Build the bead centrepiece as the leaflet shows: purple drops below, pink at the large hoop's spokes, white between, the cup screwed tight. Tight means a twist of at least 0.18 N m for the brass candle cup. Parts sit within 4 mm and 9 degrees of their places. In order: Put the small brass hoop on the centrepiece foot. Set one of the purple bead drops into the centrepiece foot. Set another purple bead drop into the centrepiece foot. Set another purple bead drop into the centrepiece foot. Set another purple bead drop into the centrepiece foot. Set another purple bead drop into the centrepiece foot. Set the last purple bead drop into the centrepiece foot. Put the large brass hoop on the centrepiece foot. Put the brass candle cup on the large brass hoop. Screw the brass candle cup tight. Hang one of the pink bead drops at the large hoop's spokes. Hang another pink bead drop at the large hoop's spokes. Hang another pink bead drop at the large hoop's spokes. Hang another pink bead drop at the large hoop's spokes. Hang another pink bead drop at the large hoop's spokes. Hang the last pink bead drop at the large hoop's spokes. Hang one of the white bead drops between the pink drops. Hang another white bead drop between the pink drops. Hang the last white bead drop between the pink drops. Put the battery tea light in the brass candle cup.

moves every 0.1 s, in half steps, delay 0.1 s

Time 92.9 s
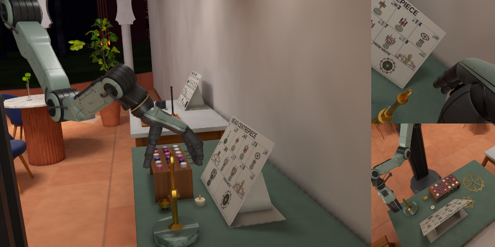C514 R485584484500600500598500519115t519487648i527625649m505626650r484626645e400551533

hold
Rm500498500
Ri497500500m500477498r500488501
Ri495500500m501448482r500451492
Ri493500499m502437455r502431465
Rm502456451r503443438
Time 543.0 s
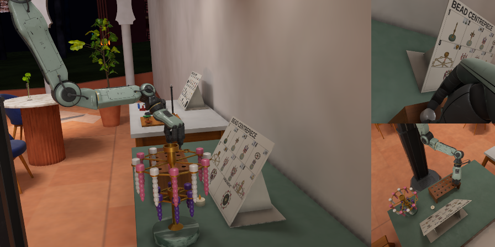C514 R482616625503600499582497443007t519536649i522573650m508552586r487549576e379550597

Rm500500496r500500497
Ri500494499m500500496r500500497
hold
R500502498m500501497r500501497
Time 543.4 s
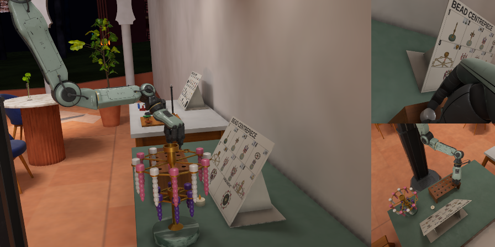C514 R482616625503600499582497443007t519536649i521573650m508552581r487549572e379550597

R500494498
R500484498
R500462500
R500440500
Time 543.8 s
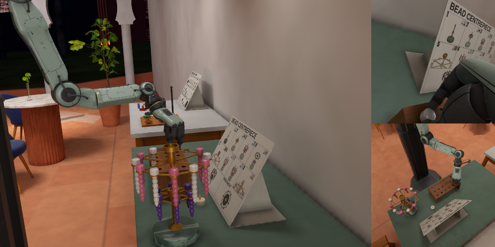C514 R482614625503600499582497443008t519536648i521573651m508553579r487550570e379550597

R500424500
R498416500
R498412500
R499412496
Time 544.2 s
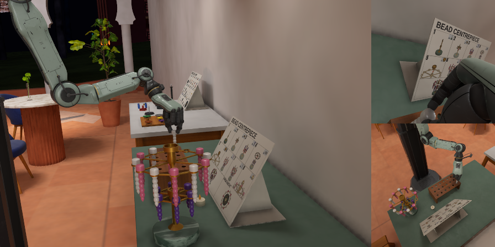C514 R482596625503600499582497443008t519536648i521573650m508553579r487550570e378550597

R503416481498498502500
R506422463498494502500
R509432444500490500500
R509444432500486500500
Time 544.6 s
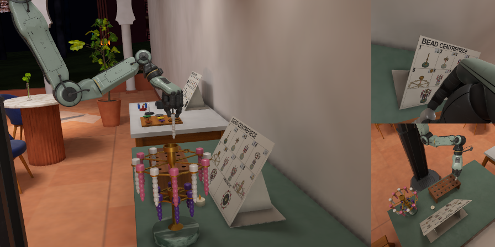C514 R483578619503600499584497446008t519536648i521573651m508553579r487550570e380549596

R509452428500484500500
R509456426500482500500
R508462424498480500500
R508464422498478500500
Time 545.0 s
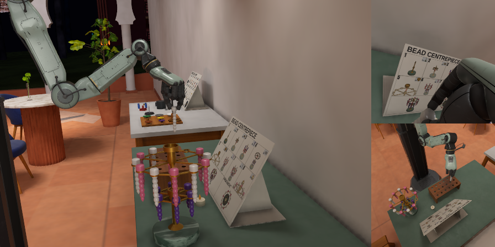C514 R485568603503600500591497458008t519536648i521573651m508553579r487550570e380550591

R510468420500478500500
R513472415500478500500
R515474415500478500500
R515476415500478500500
